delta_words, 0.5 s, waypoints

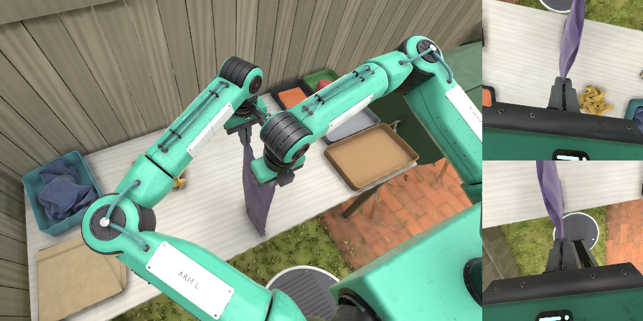R 90 575 300, 2 100 8, 90 -5 44, 3. L 23 577 432, 8 100 -4, -89 5 -44, 3. Base. Camera 1067, 2 85 53, 100 -2 0

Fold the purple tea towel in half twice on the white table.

R right 4 up 17 tipnear 1 tipleft 3 close 1 L right 3 up 18 away 2 tipnear 1 tipleft 3 close 1 B500500500
